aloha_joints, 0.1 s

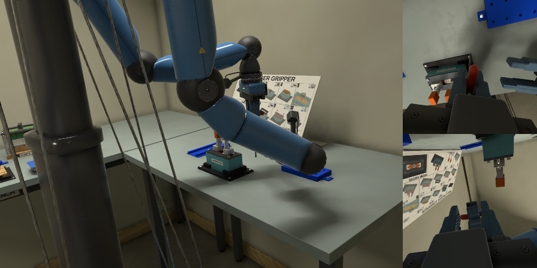R joints 30 -5 63 88 -89 57, 409 -147 931, 50 87 -4, -87 50 0, 37. L joints -38 19 81 0 -100 5, 451 -75 970, 0 0 -100, -55 -83 0, 16. Torso joints 843. Base. Camera -410 -699 1238, 68 68 -27, 68 -72 -10
[-0.664, 0.328, 1.416, 0.000, -1.744, 0.079, 0.17, 0.517, -0.093, 1.094, 1.543, -1.548, 0.999, 0.39, 0.843, 0.000, 0.000, 0.000]

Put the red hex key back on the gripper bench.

[-0.718, 0.339, 1.395, 0.001, -1.735, 0.176, 0.09, 0.521, -0.091, 1.084, 1.552, -1.547, 0.996, 0.42, 0.843, 0.000, 0.000, 0.001]
